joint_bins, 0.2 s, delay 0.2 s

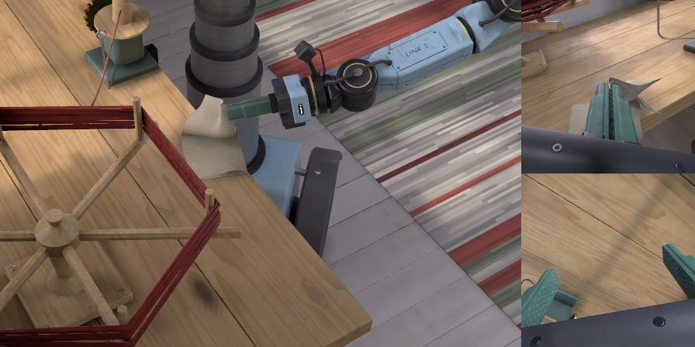R joints 97 70 -86 111 96 -99 41, 398 -361 230, 0 0 -100, 0 -100 0, 110. L joints 18 61 -58 120 -29 14 47, 344 98 76, 36 -92 -17, -87 -26 -41, 2. Torso joints 234. Camera 1360 322 1067, -66 -11 -74, -21 98 4

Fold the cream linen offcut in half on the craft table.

128 128 128 128 128 128 128 255 128 127 129 126 129 130 128 0 128
